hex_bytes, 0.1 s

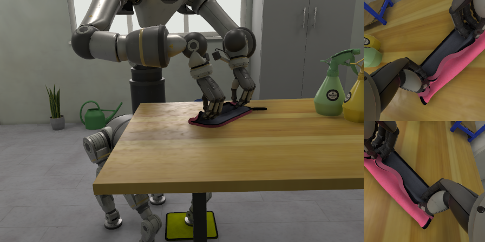R 69 254 878, -26 93 25, 79 36 -49, 2, tips 14 34 103, 17 49 106, 3 48 105, -11 42 102, -23 43 92. L 169 254 995, -29 93 22, -61 -35 71, 0, tips 15 -38 102, 18 -49 106, 4 -46 104, -10 -43 103, -23 -44 92. Camera 1030, -1 30 95, 100 3 0

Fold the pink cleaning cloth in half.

800800800800800800FFF800800800800800800800800800800800800800800800800800800800800800FFF800800800800800800800800800800800800800800800
